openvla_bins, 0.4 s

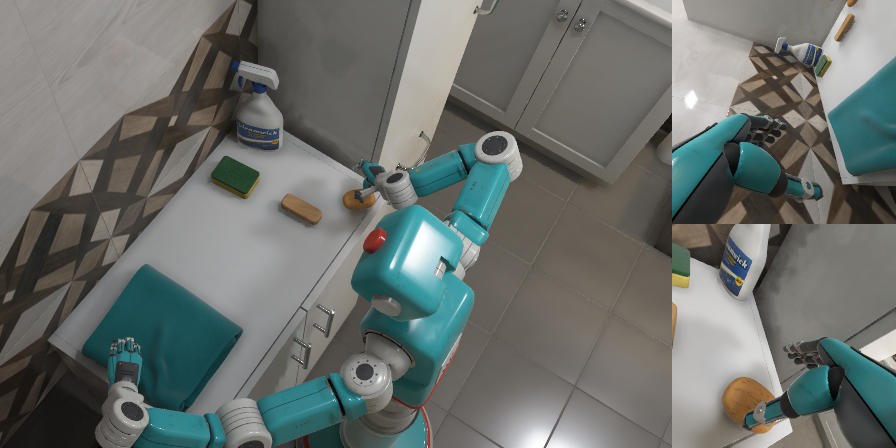R 50 -89 1661, -40 37 84, -18 -93 32, 63, tips 10 -8 81, 14 69 82, 3 70 83, -8 70 80, -19 69 68. L -344 234 1244, -39 12 91, -15 97 -19, 60, tips 10 4 82, 14 -66 83, 3 -66 83, -9 -66 81, -18 -65 70. Camera 1513, 9 -45 -89

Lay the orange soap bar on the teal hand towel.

132 131 132 125 129 131 255 128 128 128 128 128 128 128 128 128 128 128 128 128 128 128 128 128 128 128 128 128 241 128 128 128 128 128 128 128 128 128 128 128 128 128 128 128
